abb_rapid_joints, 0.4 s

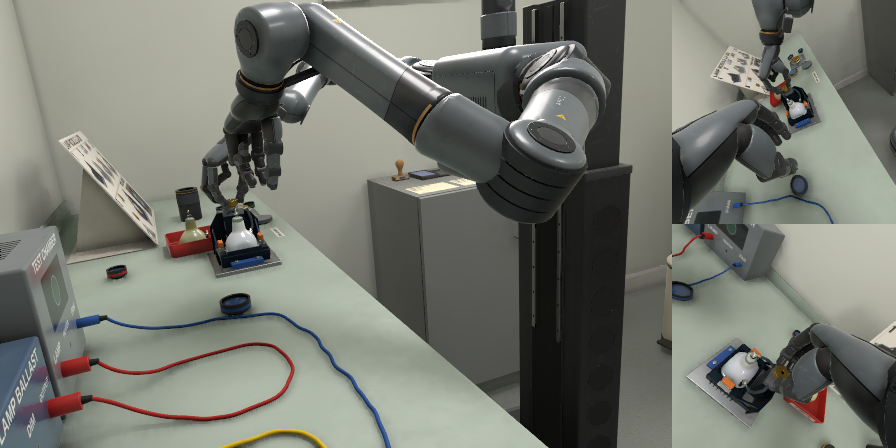R joints 92 79 -91 126 65 -55 67, 573 -141 121, -1 1 -100, 98 20 -1, 16, tips 16 31 123, 25 64 124, 6 63 123, -13 42 57. L joints 52 54 -22 114 93 -87 -11, 535 111 193, 0 0 -100, -31 95 0, 31, tips 16 -23 124, 26 -70 125, 6 -71 125, -13 -41 66. Torso joints 579. Base. Camera 637 889 322, -25 -93 -26, -95 28 -10
T_ROB_R: MoveAbsJ [92.0,79.1,-90.8,126.1,65.0,-55.1,66.8], vmax, fine, tool0;
T_ROB_R: g_MoveTo 16.5;
T_ROB_R: Set_thumb [15.6,30.9,122.8];
T_ROB_R: Set_index [25.1,64.4,123.7];
T_ROB_R: Set_middle [5.6,63.2,123.2];
T_ROB_R: Set_ring [-13.5,42.1,56.6];
T_ROB_L: MoveAbsJ [51.7,54.2,-21.9,113.7,92.5,-87.4,-11.0], vmax, fine, tool0;
T_ROB_L: g_MoveTo 30.6;
T_ROB_L: Set_thumb [16.4,-23.5,123.6];
T_ROB_L: Set_index [25.6,-70.2,125.2];
T_ROB_L: Set_middle [5.6,-70.9,124.6];
T_ROB_L: Set_ring [-13.1,-40.6,66.2];
Set_torso [578.8];
Set_base [0.0,0.0,0.0];

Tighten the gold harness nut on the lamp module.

T_ROB_R: MoveAbsJ [95.8,62.6,-90.7,119.3,67.7,-91.5,119.3], vmax, fine, tool0;
T_ROB_R: g_MoveTo 1.9;
T_ROB_R: Set_thumb [17.8,48.2,116.9];
T_ROB_R: Set_index [24.2,56.8,121.4];
T_ROB_R: Set_middle [5.6,58.0,121.0];
T_ROB_R: Set_ring [-13.3,41.3,57.0];
T_ROB_L: MoveAbsJ [51.7,54.1,-22.1,113.6,92.4,-87.3,-11.1], vmax, fine, tool0;
T_ROB_L: Set_thumb [16.4,-23.6,123.6];
T_ROB_L: Set_index [26.0,-70.2,125.2];
T_ROB_L: Set_middle [5.6,-71.0,124.4];
T_ROB_L: Set_ring [-13.3,-40.6,66.3];
